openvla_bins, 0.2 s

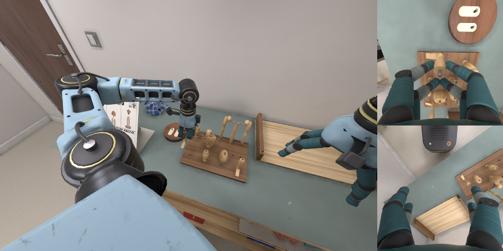R 278 92 303, 0 70 72, -62 -56 55, 112, tips 19 -66 131, 19 66 131, -19 66 131, -19 -66 131. L -1 41 631, 0 70 72, 32 -68 66, 17, tips 19 16 131, 19 -17 131, -19 -7 128, -19 7 127. Base. Head 52 46. Camera 607, 0 -70 -72

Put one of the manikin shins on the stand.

128 128 128 128 128 128 255 128 128 128 128 128 128 128 128 128 128 128 128 119 118 137 127 128 128 4 128 128 128 128 128 128 128 128 128 128 128 128 128 128 128 128 128
